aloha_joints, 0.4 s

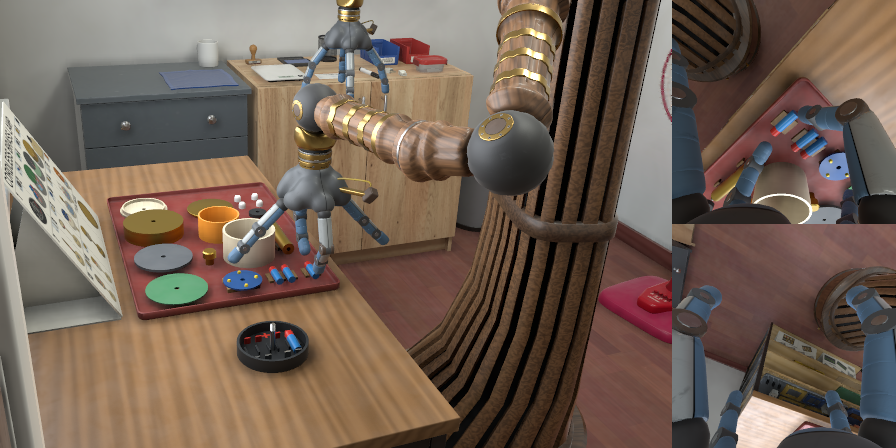R joints 105 105 -124 142 72 -58 -53, 297 -499 160, 0 0 -100, 0 100 0, 195, tips 0 -110 179, 109 0 179, 0 109 179, -109 0 179. L joints 77 64 -119 131 52 -88 -13, 431 272 42, 0 0 -100, -27 96 0, 57, tips 0 38 179, 144 0 160, 0 -38 179, -146 0 157. Torso joints 423. Base. Camera 520 1506 681, -10 -90 -42, -100 9 4
[1.348, 1.117, -2.073, 2.284, 0.905, -1.531, -0.232, 0.29, 0.000, 0.038, 0.179, 0.144, 0.000, 0.160, 0.000, -0.038, 0.179, -0.146, 0.000, 0.157, 1.838, 1.833, -2.156, 2.471, 1.263, -1.007, -0.927, 1.00, 0.000, -0.110, 0.179, 0.109, 0.000, 0.179, 0.000, 0.109, 0.179, -0.109, 0.000, 0.179, 0.423, 0.000, 0.000, 0.000]

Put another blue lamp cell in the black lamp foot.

[1.351, 1.103, -2.104, 2.255, 0.874, -1.504, -0.241, 0.29, 0.000, 0.038, 0.179, 0.146, 0.000, 0.157, 0.000, -0.038, 0.179, -0.146, 0.000, 0.158, 1.838, 1.833, -2.156, 2.470, 1.263, -1.006, -0.928, 1.00, 0.000, -0.110, 0.179, 0.109, 0.000, 0.179, 0.000, 0.109, 0.179, -0.109, 0.000, 0.179, 0.423, 0.000, 0.000, 0.000]
